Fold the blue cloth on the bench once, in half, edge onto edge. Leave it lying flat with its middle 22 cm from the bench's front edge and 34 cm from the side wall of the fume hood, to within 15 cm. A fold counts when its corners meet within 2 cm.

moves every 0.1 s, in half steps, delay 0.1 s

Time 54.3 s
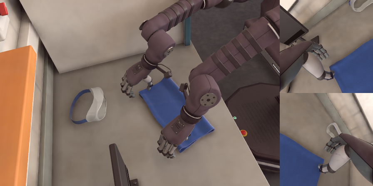C549 R475703422495598517406501465054t515507639i521576641m504577641r487577636l472580621e566648488 L505704359504600502590495544054t515492639i521423641m504423641r488423636l472420621e605609403

R496458500493500512500 L496456500494502508500
R504458504493502510500 L502460504496502508500
R508464506494502508500 L506466506496502508500
R510470507496502508500 L508470506496500506500
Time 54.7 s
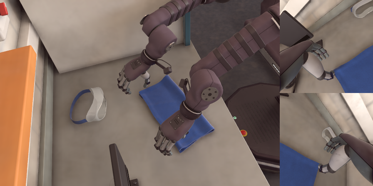C549 R473696421488598513406493466054t515507639i521576641m504577641r487577636l472580621e567642490 L504697359499600500590501543054t515492639i521423641m504423641r488423636l472420621e607607404

R508478508496500506500 L506478506498500504500
hold
hold
L502498502
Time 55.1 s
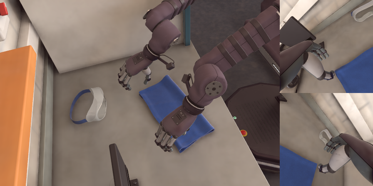C549 R474692421484598511407488466054t515507639i521576641m504577641r487577636l472580621e568635493 L504693359496600498590505543054t515492639i521423641m504423641r488423636l472420621e609604405

hold
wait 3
R504498504
hold
hold
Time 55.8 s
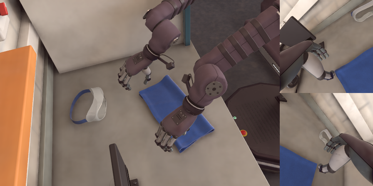C549 R474692421484598511407489466054t515507639i521576641m504577641r487577636l472580621e568635493 L504693359496600498590504543054t515492639i521423641m504423641r488423636l472420621e610604405

hold
R514484505500502500500t500493500i500507500m500506500r500507500l500507500 L512484501498502500500t500507500i500494500m500494500r500494500l500494500
R526468507500504498500t500481500i500519500m500518500r500517500l500516500 L522470501t500519500i500482500m500482500r500483500l500482500
R540452508t500472499i500529500m500529500r500526500l500524500 L532454500500504500500t500527500i500471500m500471500r500480501l500476500
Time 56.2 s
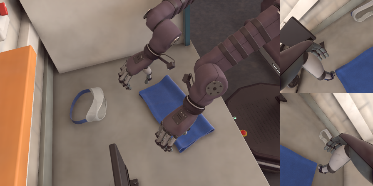C549 R475691422484598511406489467062t515503639i521580641m504580641r487581636l472584621e569634494 L505692359496600498590505543061t515496639i521420641m504420641r488419636l472416621e610604405

R548448507500504496500t500476498i500525500m500526500r501521500l500521498 L536448500500506500500t500524498i500475500m500475500r500476500l500480498
R557444509498504494500r500515499 L542446500500508500500i500485499r500483499
R563442513498506494500r500508500 L548442499500508498500t500505498r500489499l500497499
R569442514498506494500l500501500 L556440501502508498500
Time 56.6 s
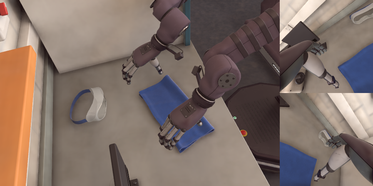C549 R484682423487599511405491469114t515476638i521609641m504609641r488607636l472608619e573624497 L512683358496600498592505539114t515523638i521391641m504391641r487392636l472393620e618599404

R577444516500506494500r500502500e541438522 L562442501502508498500l500498500
R583452518500506494500l500502499e545438524 L568446498500508498500l500497499
R591458519500506494500 L572452500500508498500
R595468521500506492500 L578458500500508498500
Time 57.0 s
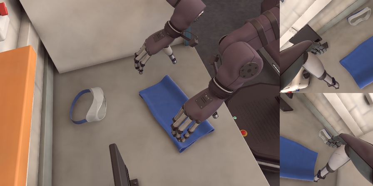C549 R498672425490599510404494473114t515476637i521609641m504610641r487610636l472610619e580612502 L523673358497600498594504534114t515524637i521390640m504391641r487390636l472390619e630594402

R597474523500506492500 L580464502502508498500
R593482523500506492500 L578470504502508498500
R589486521498506494500 L576472504502508498500
R581490522500506494500 L572478504500508498500
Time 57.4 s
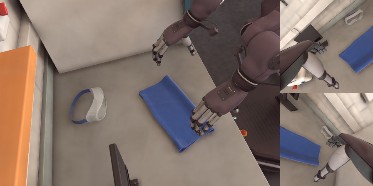C549 R515668429495599510403497477114t515476637i521609641m504610641r487610636l472611618e589602509 L537667358497600499595503530114t515524637i521390640m504391641r487390636l472389618e644591402

R577492520500506494500 L568480504500508500500
R567494518e535474520 L558484503500506500500
R557496517500502496500 L550486503502504498500
R537496512500502498500 L532492502
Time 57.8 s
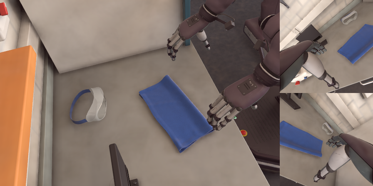C549 R529667432498600509402500480114t515476637i521609641m504610641r487610636l472611618e596596514 L549663358497600499597503525114t515524637i521390640m504391641r487390636l472389618e655589404

hold
L504498502
hold
R502498502
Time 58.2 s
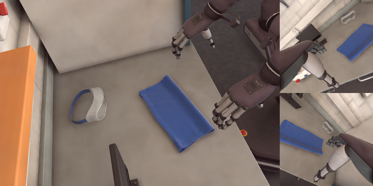C549 R532667433499600509402500481114t515476637i521609641m504610641r487610636l472611618e598594515 L552663358498600500597502525114t515524637i521390640m504391641r487390636l472389618e658588404

hold
hold
hold
hold
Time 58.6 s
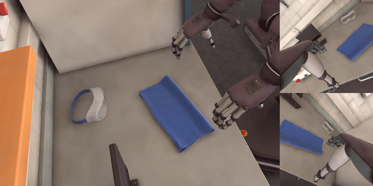C549 R532667433499600509402500481114t515476637i521609641m504610641r487610636l472611618e598594515 L552663358498600500597502525114t515524637i521390640m504391641r487390636l472389618e658588404

hold
hold
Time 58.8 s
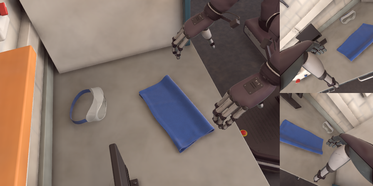C549 R532667433499600509402500481114t515476637i521609641m504610641r487610636l472611618e598594515 L552663358498600500597502525114t515524637i521390640m504391641r487390636l472389618e658588404

hold
hold
hold
hold
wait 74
done
